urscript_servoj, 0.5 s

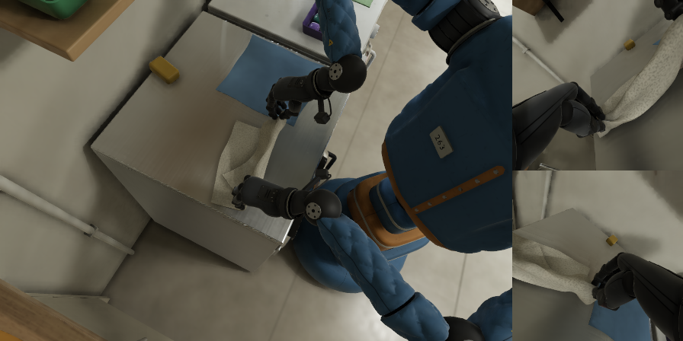R joints 115 50 -115 134 65 -97 130, 434 -262 965, -3 4 -100, 68 -73 -5, 0, tips 17 46 120, 25 62 125, 6 61 124, -13 55 121. L joints 82 12 -93 87 -142 45 -127, 574 -102 902, 19 -16 -97, -73 64 -25, 0, tips 15 -37 125, 24 -54 126, 6 -53 126, -13 -48 121. Torso joints 339. Camera 694 107 1618, -21 -34 -92, -94 32 9
servoj([2.0007, 0.8785, -1.9989, 2.3354, 1.1383, -1.6850, 2.2727]) # right
rq_move(255) # right
set_thumb([0.017, 0.046, 0.120]) # right
set_index([0.025, 0.062, 0.125]) # right
set_middle([0.006, 0.061, 0.124]) # right
set_ring([-0.013, 0.055, 0.121]) # right
servoj([1.4354, 0.2124, -1.6168, 1.5242, -2.4838, 0.7926, -2.2127]) # left
rq_move(255) # left
set_thumb([0.015, -0.037, 0.125]) # left
set_index([0.024, -0.054, 0.126]) # left
set_middle([0.006, -0.053, 0.126]) # left
set_ring([-0.013, -0.048, 0.121]) # left
set_torso([0.339])

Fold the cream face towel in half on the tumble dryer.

servoj([1.9116, 0.7825, -1.9957, 2.3956, 1.1359, -1.7292, 2.4736]) # right
set_thumb([0.020, 0.067, 0.109]) # right
set_index([0.023, 0.042, 0.117]) # right
set_middle([0.006, 0.052, 0.121]) # right
set_ring([-0.013, 0.056, 0.121]) # right
servoj([1.4263, 0.2801, -1.6523, 1.6203, -2.4424, 0.8288, -2.2245]) # left
set_thumb([0.022, -0.076, 0.105]) # left
set_index([0.022, -0.032, 0.115]) # left
set_middle([0.006, -0.040, 0.118]) # left
set_ring([-0.012, -0.049, 0.121]) # left
